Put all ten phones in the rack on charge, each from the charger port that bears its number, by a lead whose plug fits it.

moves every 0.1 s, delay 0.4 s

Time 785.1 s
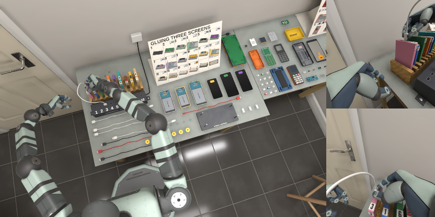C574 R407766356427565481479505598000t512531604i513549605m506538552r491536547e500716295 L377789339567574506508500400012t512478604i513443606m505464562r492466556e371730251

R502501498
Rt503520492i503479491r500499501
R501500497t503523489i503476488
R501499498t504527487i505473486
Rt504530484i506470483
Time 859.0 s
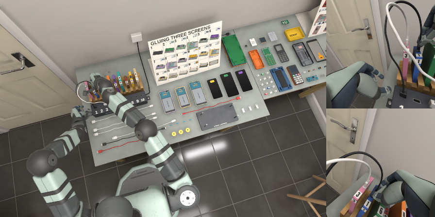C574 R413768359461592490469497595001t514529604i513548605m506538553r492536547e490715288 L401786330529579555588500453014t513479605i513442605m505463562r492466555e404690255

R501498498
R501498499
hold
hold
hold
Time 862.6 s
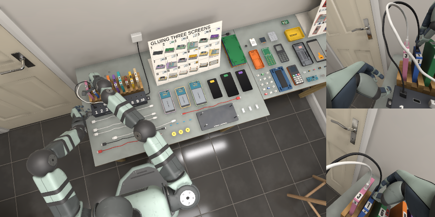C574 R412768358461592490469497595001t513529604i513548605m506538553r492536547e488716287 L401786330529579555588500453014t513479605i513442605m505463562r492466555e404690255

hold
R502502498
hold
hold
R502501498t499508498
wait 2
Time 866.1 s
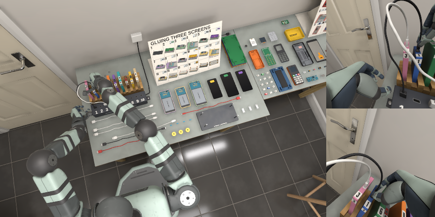C574 R413768359461592490469497595001t513529604i513548605m506538553r492536547e489715288 L401786330529579555588500453014t513479605i513442605m505463562r492466555e404690255

R501497497
R501498497
hold
R502500498
hold
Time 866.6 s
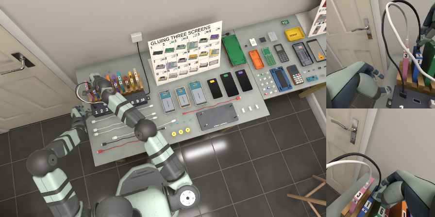C574 R413768358461592490469497595001t513529604i513548605m506538553r492536547e489715288 L401786330529579554588500453014t513479605i513442605m505463562r492466555e404690255

R502501499
hold
R502501498
hold
R502501498
hold
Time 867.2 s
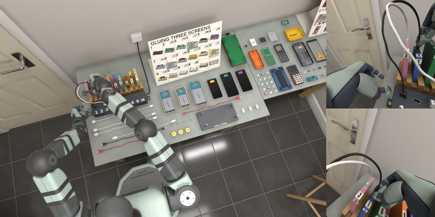C574 R413768358461592490469497595001t513529604i513548605m506538553r492536547e489715288 L401786330529579555588500453014t513479605i513442605m505463562r492466555e404690255

R502500499
R501499499
R500499498
R500498498
R500497500
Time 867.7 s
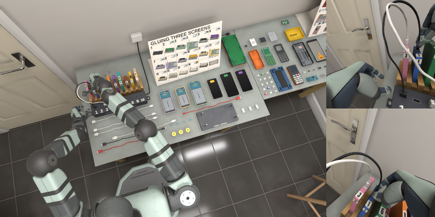C574 R413768358461592490469497595001t513529604i513548605m506538553r492536547e489715288 L401786330529579555588500453014t513479605i513442605m505463562r492466555e404690255

R501498500
R502498499
R503497499
hold
R503499499
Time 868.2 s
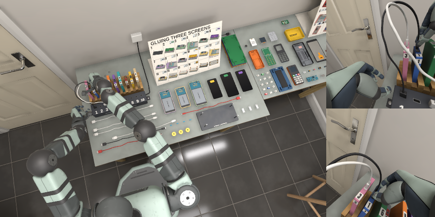C574 R412768359461592490469497595001t513529604i513548605m506538553r492536547e488716287 L401786330529579555588500453014t513479605i513442605m505463562r492466555e404690255

R502500498
R502501498
hold
R502500498
R502500498
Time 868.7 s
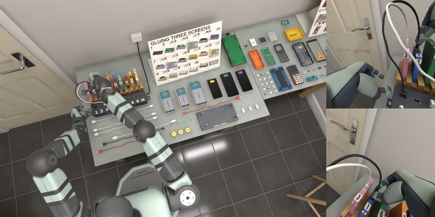C574 R412767359461592490469497595001t513529604i513548605m506538553r492536547e488716287 L401786330529579555588500453014t513479605i513442605m505463562r492466555e404690255

R502501498
hold
R503501498
hold
R502501497
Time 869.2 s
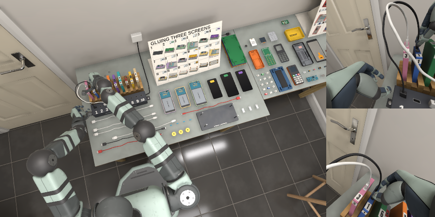C574 R412768359461592490469497595001t513529604i513548605m506538553r492536547e488717287 L401786330529579555588500453014t513479605i513442605m505463562r492466555e404690255

R501500497
R502499498
R503499499
hold
R503500498
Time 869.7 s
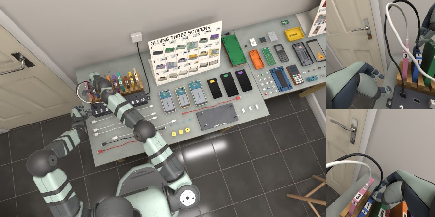C574 R412768359461592490469497595001t513529604i513548605m506538553r492536547e488717287 L401786330529579555588500453014t513479605i513442605m505463562r492466555e404690255

R502501498
hold
hold
R502499498
R503499498
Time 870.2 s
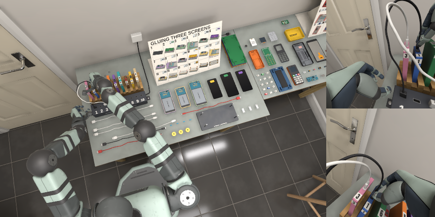C574 R413768359461592490469497595001t513529604i513548605m506538553r492536547e488716287 L401786330529579555588500453014t513479605i513442605m505463562r492466555e404690255

R503499499
R504497499
R504498498
R503499497
hold
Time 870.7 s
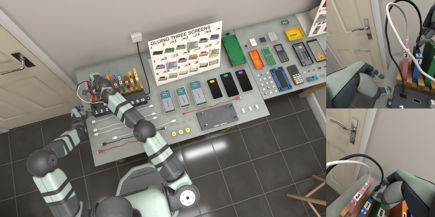C574 R413768359461592490469497595001t513529604i513548605m506538553r492536547e488716287 L401786330529579555588500453014t513479605i513442605m505463562r492466555e404690255

R501500498
hold
R502501498
R502501498
R502501499t500509497i501494498
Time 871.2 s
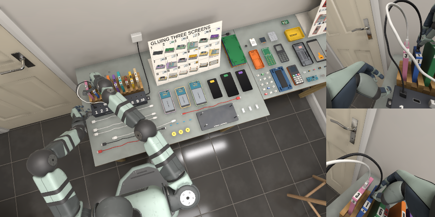C574 R413768359461592490469497595001t513529604i513548605m506538553r492536547e489716288 L401786330529579555588500453014t513479605i513442605m505463562r492466555e404690255

R502500499
R503499498
R502498497
R501499497
R501500497
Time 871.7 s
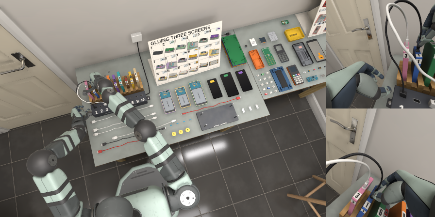C574 R413768359461592490469497595001t513530604i513548605m506538553r492536547e489716288 L401786330529579555588500453014t513479605i513442605m505463562r492466555e404690255

R502501498
hold
hold
R503500498
R503499496
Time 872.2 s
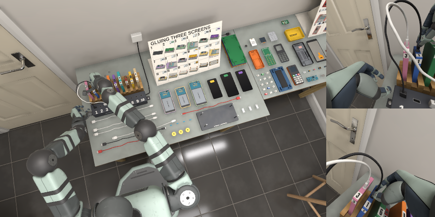C574 R413768359461592490469497595001t513530604i513549605m506538553r492536547e489715288 L401786330529579555588500453014t513479605i513442605m505463562r492466555e404690255

R502499498
hold
R500500499
hold
R502501498
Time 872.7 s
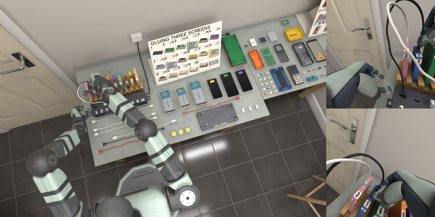C574 R413768359461592490469497595001t513530604i513549605m506538553r492536547e490715288 L401786330529579555588500453014t513479605i513442605m505463562r492466555e404690255

hold
R503500497
R502499497
hold
R501500498
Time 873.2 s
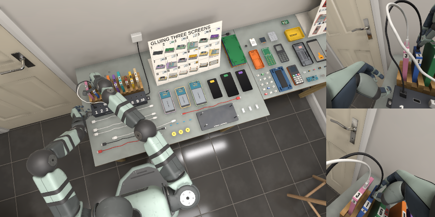C574 R413768359461592490469497595001t513530604i513549605m506538553r492536547e489716288 L401786330529579555588500453014t513479605i513442605m505463562r492466555e404690255

hold
R502501497
hold
R501499497
hold
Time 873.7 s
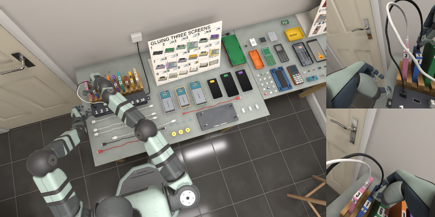C574 R413768359461592490469497595001t513530604i513549605m506538553r492536547e489715288 L401786330529579555588500453014t513479605i513442605m505463562r492466555e404690255

hold
R502500498
R502501498
Rt502507498
hold
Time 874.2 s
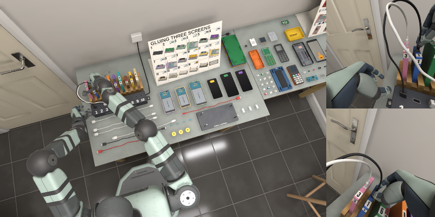C574 R413768358461592490469497595001t512530604i513549605m506538553r492536547e489715288 L401786330529579555588500453014t513479605i513442605m505463562r492466555e404690255

R501499497
hold
R501500498
hold
R501501498
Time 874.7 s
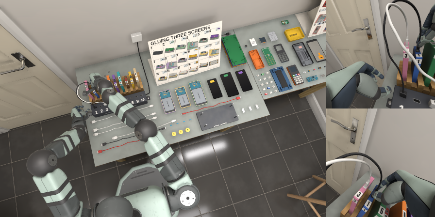C574 R413768358461592490469497595001t513530604i513549605m506538553r492536547e489715288 L401786330529579555588500453014t513479605i513442605m505463562r492466555e404690255

hold
R501500498
R501499498
hold
hold
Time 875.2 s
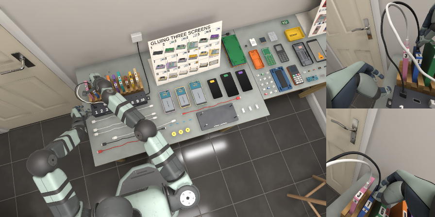C574 R413768358461592490469497595001t513530604i513549605m506538553r492536547e489715288 L401786330529579555588500453014t513479605i513442605m505463562r492466555e404690255

R502500498
hold
hold
R501499500
hold
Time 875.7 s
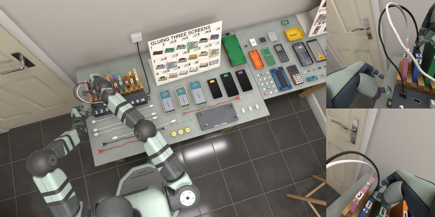C574 R412768358461592490469497595001t513530604i513549605m506538553r492536547e489715287 L401786330529579555588500453014t513479605i513442605m505463562r492466555e404690255

R501499499
R501497499
R502498499
hold
R503499498
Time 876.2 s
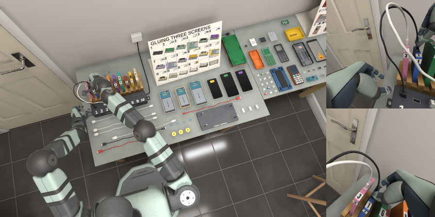C574 R412768359461592490469497595001t513530604i513549605m506538553r492536547e488716287 L401786330529579555588500453014t513479605i513442605m505463562r492466555e404690255

R503500498
hold
R502501498
hold
hold
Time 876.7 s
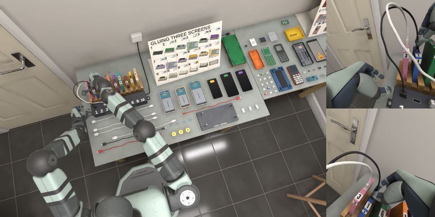C574 R412768359461592490469497595001t513530604i513549605m506538553r492536547e488716287 L401786330529579555588500453014t513479605i513442605m505463562r492466555e404690255

R501501498
R502500498
R503499499
R502499499
Rt499507498i501492498
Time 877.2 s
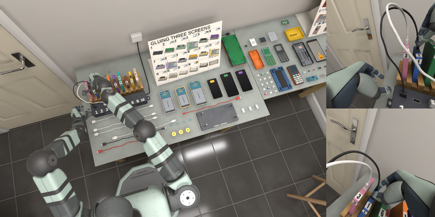C574 R412768359461592490469497595001t514530604i513549605m506538553r492536547e488716287 L401786330529579555588500453014t513479605i513442605m505463562r492466555e404690255

hold
hold
hold
R502500498
hold
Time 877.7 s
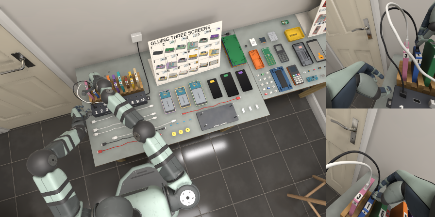C574 R412768359461592490469497595001t513530604i513549606m506538553r492536547e487717287 L401786330529579555588500453014t513479605i513442605m505463562r492466555e404690255

hold
hold
R503501497
hold
hold
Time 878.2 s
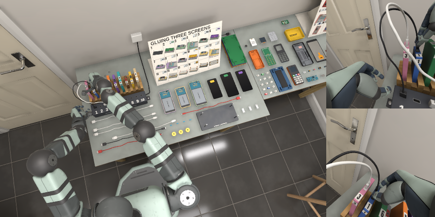C574 R412768359461592490469497595001t513530604i513549606m506538553r492536547e488717287 L401786330529579555588500453014t513479605i513442605m505463562r492466555e404690255

R502500497
hold
R502501497
hold
hold
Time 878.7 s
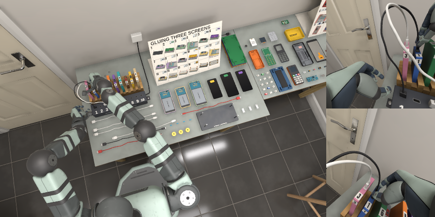C574 R412768359461592490469497595001t513530604i513549606m506538553r492536547e488716287 L401786330529579555588500453014t513479605i513442605m505463562r492466555e404690255

hold
hold
hold
hold
hold
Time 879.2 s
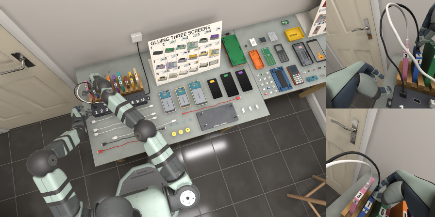C574 R412768358461592490469497595001t512530604i513549606m506538553r492536547e489715287 L401786330529579555588500453014t513479605i513442605m505463562r492466555e404690255

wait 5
R502500498
hold
R503501498
hold
R503500498
hold
hold
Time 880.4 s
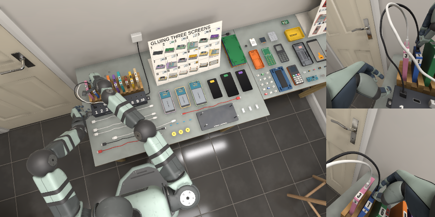C574 R413768358461592490469497595001t512530604i513549606m506538553r492536547e489715288 L401786330529579555588500453014t513479605i513442605m505463562r492466555e404690255

hold
R502501498
hold
hold
Rt502508497i502491497
Rt503514495i503485494m500500501
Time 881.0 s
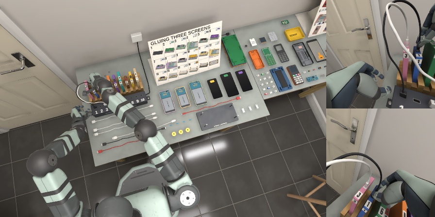C574 R413768358461592490469497595001t512530604i513549606m506538553r492536547e489715288 L401786330529579555588500453014t513479605i513442605m505463562r492466555e404690255

Rt503521491i504479490
hold
Rt503521491i503479490m500500499
hold
hold
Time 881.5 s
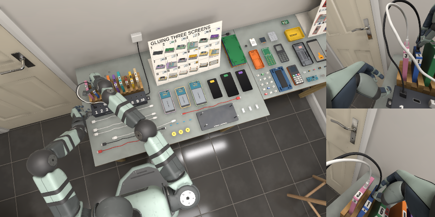C574 R413768358461592490469497595000t513530604i514548605m506538553r492536547e489715288 L401786330529579555588500453014t513479605i513442605m505463562r492466555e404690255

hold
hold
hold
hold
hold
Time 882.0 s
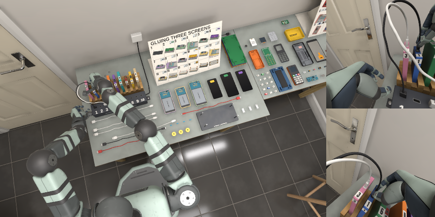C574 R413768358461592490469497595000t513530604i514548605m506538553r492536547e489715288 L401786330529579555588500453014t513479605i513442605m505463562r492466555e404690255

hold
hold
Rt505527487i505474486
R501502498t506534480i507467479
R501503498i507467478
R502503497i508466478
R502504498t506534480
R502504498
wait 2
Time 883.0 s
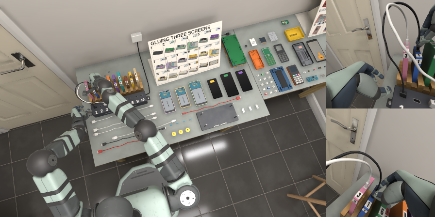C574 R413769359461592491469497595000t513531604i514548605m506538553r492536547e489715288 L401786330529579555588500453014t513479605i513442605m505463562r492466555e404690255

hold
R502505498
hold
hold
hold
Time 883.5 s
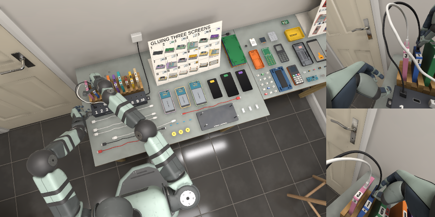C574 R413769359461591491469496595000t513531604i513548605m506538553r492536547e489715288 L401786330529579555588500453014t513479605i513442605m505463562r492466555e404690255

hold
hold
hold
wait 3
R501506497
R501507497
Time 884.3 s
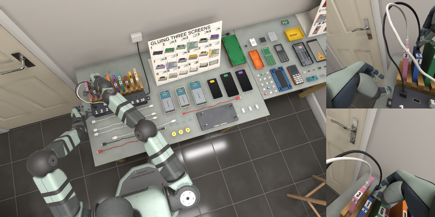C574 R413769359461591491469496595000t514531604i513548605m506538553r492536547e489716288 L401786330529579555588500453014t513479605i513442605m505463562r492466555e404691255

R502508497
R502507498
hold
R501507497t502533480
R501508497
hold
R501507497
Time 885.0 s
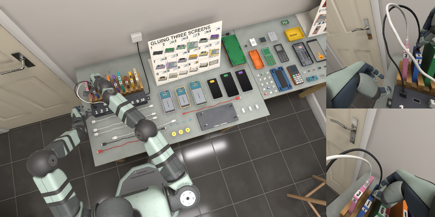C574 R413769359460591491469496595000t516532604i513548605m506538553r492536547e489716288 L401786330529579555588500453014t513479605i513442605m505463562r492466555e404691255

hold
R501508497
hold
Rt501532481i508465477
hold
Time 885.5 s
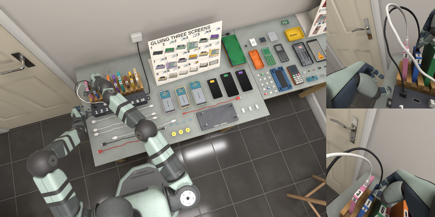C574 R413770359460591491469496595000t516532603i513548605m506538553r492536547e489716288 L401786330529579555588500453014t513479605i513442605m505463562r492466555e404691255

R500509497
hold
hold
hold
R501509497499499499500t500532481
R500509497
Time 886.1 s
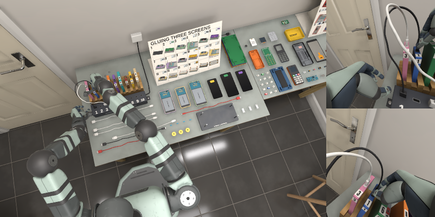C574 R413770359460591491469496595000t516532603i513548605m506538553r492536547e489717288 L401786330529579555588500453014t513479605i513442605m505463562r492466555e404691255

hold
hold
hold
hold
Rt499532481i508465476
hold
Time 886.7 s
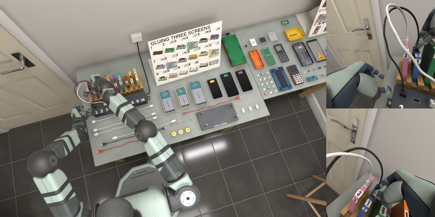C574 R413770359460591491469496595000t516532603i513548605m506538553r492536547e489717288 L401786330529579555588500453014t513479605i513442605m505463562r492466555e404691255

hold
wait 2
R501508497t499529485i507467480
R501506497t497524488i506471484
R501504497t497521490i505474486
R500503497t497520491i505476488
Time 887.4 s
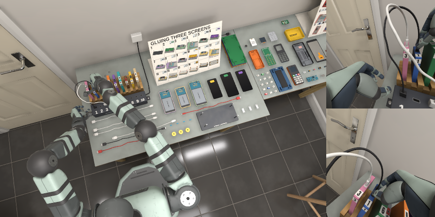C574 R413770359460591491469496595000t515532603i513548605m506538553r492536547e489717288 L401786330529579555588500453014t513479605i513442605m505463562r492466555e404691255

R501502497t497518493i504478490
R501501497t498517493i504479490
Rt499517494i504480491
R501500498t499516494
Ri504481492
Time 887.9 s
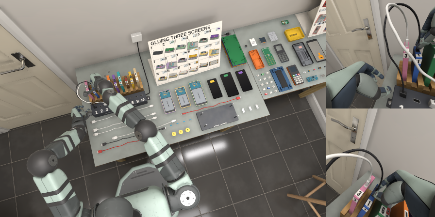C574 R413770358461591490469496595000t512531604i513548605m506538553r492536547e489717288 L401786330529579555588500453014t513479605i513442605m505463562r492466555e404691255

Rt500516494
Ri503482492
hold
Ri503482492
Ri500483492
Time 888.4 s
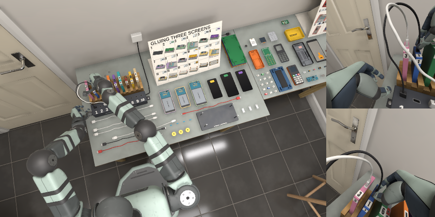C574 R413770358461592490469497595000t511530604i513548605m506538553r492536547e489716288 L401786330529579555588500453014t513479605i513442605m505463562r492466555e404690255

Rt500510496i499488495
Rt501502499i502497499
Rt501500500i503500500
Rt501499500i502500500
Rt500499500i501500500
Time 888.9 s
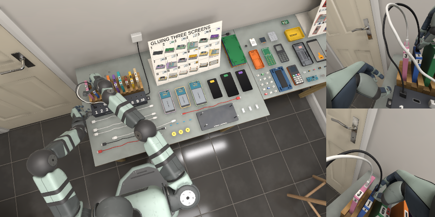C574 R413770358461592490469497595000t511530604i514548605m506538553r492536547e489716288 L401786330529579555588500453014t513479605i513442605m505463562r492466555e404690255

Rt500499500i501501500
R502499498t500496500i501503500
Rt500494500i499507499m500499504r500499503
Rt501495500i498506499m500500505r500498505
Rm500500505r500498506
